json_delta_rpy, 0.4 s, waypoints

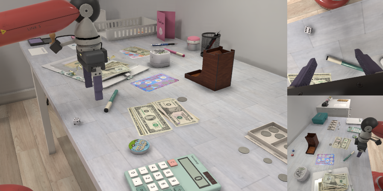R 436 -85 817, 0 0 -100, 4 100 0, 87. Camera 220 -797 1145, 42 80 -43, 88 -48 -2

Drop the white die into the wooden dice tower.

{"arm": {"position": {"x": -58.2, "y": -42.2, "z": 4.4}, "rotation": {"roll": -0.1, "pitch": 0.0, "yaw": -22.3}, "grip": 0.45}}
